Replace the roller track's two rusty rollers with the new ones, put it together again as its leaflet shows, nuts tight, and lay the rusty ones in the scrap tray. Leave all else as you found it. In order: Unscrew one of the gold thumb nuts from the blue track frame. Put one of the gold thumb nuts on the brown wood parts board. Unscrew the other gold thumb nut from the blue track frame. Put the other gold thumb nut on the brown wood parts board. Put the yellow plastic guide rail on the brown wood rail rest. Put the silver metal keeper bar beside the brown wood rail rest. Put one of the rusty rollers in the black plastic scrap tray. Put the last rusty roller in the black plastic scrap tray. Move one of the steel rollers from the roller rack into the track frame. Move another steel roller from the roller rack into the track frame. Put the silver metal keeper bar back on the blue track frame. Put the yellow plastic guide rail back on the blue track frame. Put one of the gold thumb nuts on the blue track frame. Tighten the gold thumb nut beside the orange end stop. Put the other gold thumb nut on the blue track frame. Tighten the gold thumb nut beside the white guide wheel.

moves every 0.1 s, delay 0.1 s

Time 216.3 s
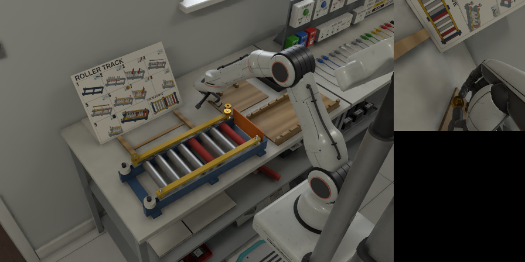C545 R520767574537589528440500580011t524543654i525587656m509564592r486560581l469558574e569646465

hold
R497497498499505501500
R494495496497510502500
R489494493494517504500
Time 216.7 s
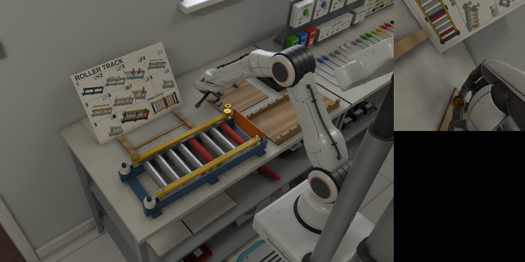C545 R519766574537589527442500581011t524543654i525587656m509564592r486560581l469558574e569646465

R485493491493524507500
R482492489492527508500
R483491489493527508500
R482493489495527509500
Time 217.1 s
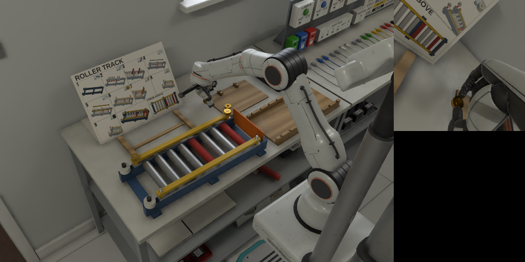C545 R513764570533594506471504596011t524543654i525587656m509564592r486560581l469558574e564650466

R481494488497528509500
R480497487499528508500
R479499486501529508500
R478502485503528507500
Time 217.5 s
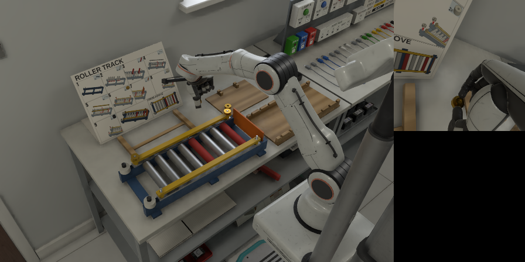C545 R504762564518598490512508599011t524543654i525587656m509564592r486560581l469558574e558655467

R478503485504528506500
R477504484505528505500
R478505485506528504500
R479505485506526504500
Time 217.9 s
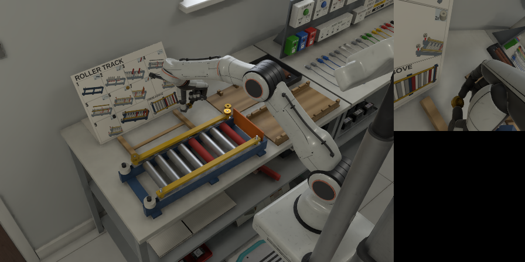C545 R493764557504600491552506585011t524543654i525587656m509564592r486560581l469558574e550661467

R482504487505522503500
R488502491504515501500
R493502495502509500500
R498500498
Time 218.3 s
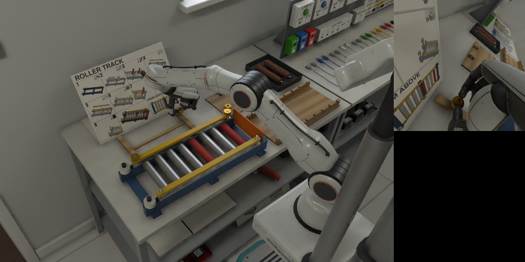C545 R485766552498600500577502564011t524543654i525587656m509564592r486560581l469558574e542670467

R501499499500501500500
R502499500500500501500
R501499500
hold
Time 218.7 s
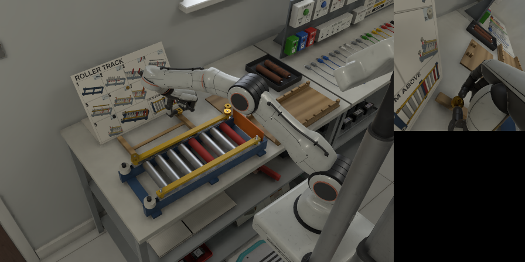C545 R484766551497600500579502561011t524543654i525587656m509564592r486560581l469558574e541672467

hold
hold
R502503501
R502507501
R502508501
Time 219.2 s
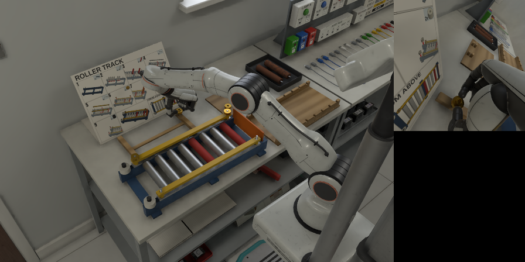C545 R484767552497600500579502561011t524543654i525587656m509564592r486560581l469558574e541672467

R501504500
R501502500
R501501500
hold
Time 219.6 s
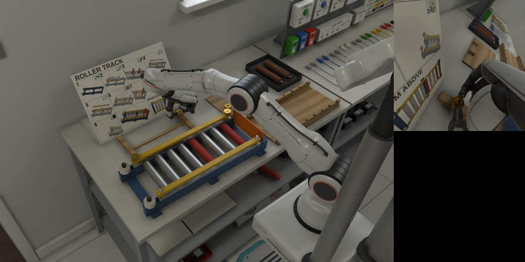C545 R484769552497600500579502561011t524543654i525587656m509564592r486560581l469558574e541673467

hold
Rt500503499i500498499
Rt500501500i500499500
Rt500499500i500501500
Rt500498500i500501500
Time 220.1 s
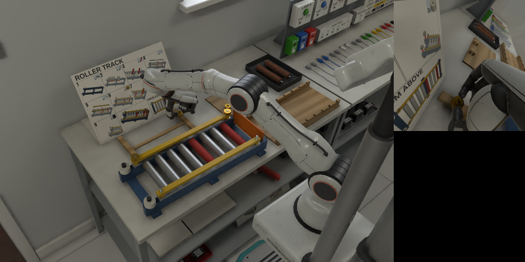C545 R484770552497600500579502561011t524543654i525588657m509564592r486560581l469558574e541673467

Rt500498500i500502500
Rt500497500i500503500
Rt500494500i499507500m500499502r500499502l500499502
Rt500496500m500499507
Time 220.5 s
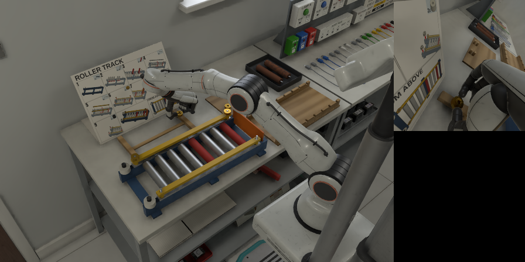C545 R484770552497600500579502561016t524540654i525591657m509564592r486560581l469558574e541673467

Rm500498510r500496505l501496505
Rm500500508r500498508l502497505
Rm500500506
Rm500500504r500501505l501500503
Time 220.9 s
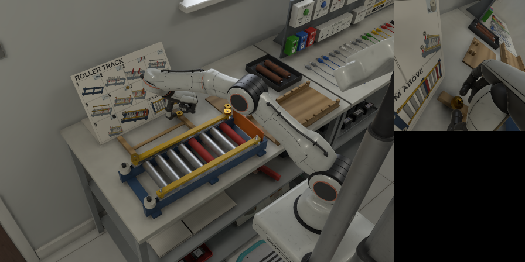C545 R484770552497600500579502561021t524537654i524596657m509562602r486556589l470554580e541673467

Rr500500503l500500502
Rr500500503l500500502
Rl500501502
hold
R501499500502501501500l500501502
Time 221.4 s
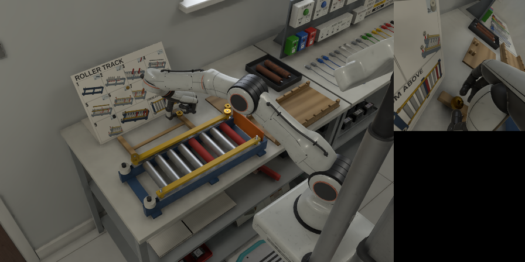C545 R484770552497600500579502561021t524537654i524596657m509562605r486557594l470555583e541673467

R501500500505501503500
R501501499508502505500
R502501499511503506500
R502502499514503507500
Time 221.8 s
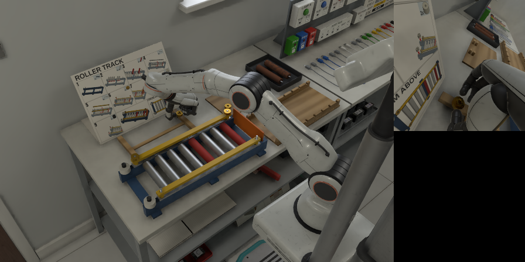C545 R483770553492599509580501560021t524537654i524596657m509562605r486557594l470555585e542670466

R501502499515504508500
R500502499515504508500
R500502499513503507500
R501502499509502505500
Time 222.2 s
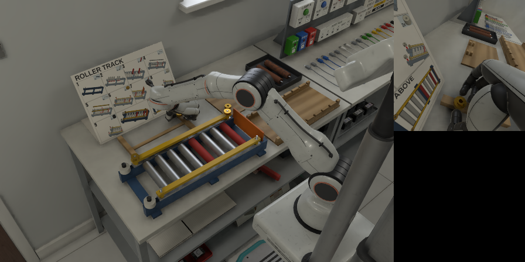C545 R483772554482593531583498555021t524537654i524596657m509562605r486557594l470555585e543663461

R501500499506501503500
hold
hold
hold
